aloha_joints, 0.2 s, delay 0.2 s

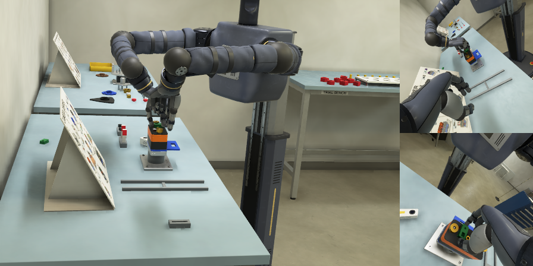R joints 87 22 -97 92 125 -81 -89, 403 -21 994, -1 -2 -100, -90 43 0, 20, tips 15 22 124, 15 70 126, 6 45 63, -10 43 56, -22 41 51. L joints 100 42 -105 56 138 -92 -97, 582 291 1088, 0 0 -100, 34 94 0, 26, tips 14 -26 124, 24 -67 125, 6 -67 125, -10 -40 66, -22 -39 60. Torso joints 751. Base. Camera 1465 1550 1490, -60 -76 -27, -79 60 8
[1.751, 0.737, -1.834, 0.979, 2.401, -1.613, -1.702, 0.27, 0.014, -0.026, 0.124, 0.024, -0.067, 0.125, 0.006, -0.067, 0.125, -0.010, -0.040, 0.066, -0.022, -0.039, 0.060, 1.519, 0.388, -1.691, 1.606, 2.173, -1.417, -1.562, 0.21, 0.015, 0.022, 0.124, 0.015, 0.070, 0.126, 0.006, 0.045, 0.063, -0.010, 0.043, 0.056, -0.022, 0.041, 0.051, 0.751, 0.000, 0.000, 0.000]

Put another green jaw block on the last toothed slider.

[1.751, 0.737, -1.834, 0.979, 2.401, -1.613, -1.701, 0.27, 0.014, -0.026, 0.124, 0.024, -0.067, 0.125, 0.006, -0.067, 0.125, -0.010, -0.040, 0.066, -0.021, -0.039, 0.060, 1.519, 0.389, -1.691, 1.607, 2.173, -1.416, -1.561, 0.26, 0.015, 0.020, 0.124, 0.015, 0.074, 0.126, 0.006, 0.044, 0.068, -0.010, 0.042, 0.060, -0.021, 0.040, 0.054, 0.751, 0.000, 0.000, 0.000]
